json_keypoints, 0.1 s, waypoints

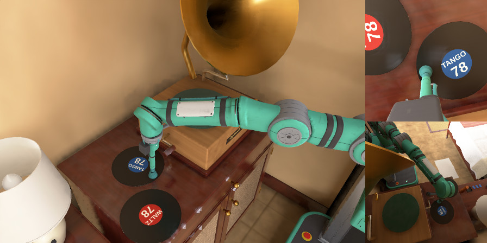R 413 -715 -6, 3 -5 -100, -5 -100 5, 40. Camera 842 -208 839, -57 -49 -66, -65 76 0
{"arm": {"points": [410.4, -708.8, 114.0, 415.0, -685.0, -7.3, 411.8, -744.8, -4.3]}}

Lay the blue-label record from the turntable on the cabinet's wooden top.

{"arm": {"points": [416.5, -700.8, 128.4, 421.3, -677.1, 7.1, 418.0, -736.9, 10.1]}}
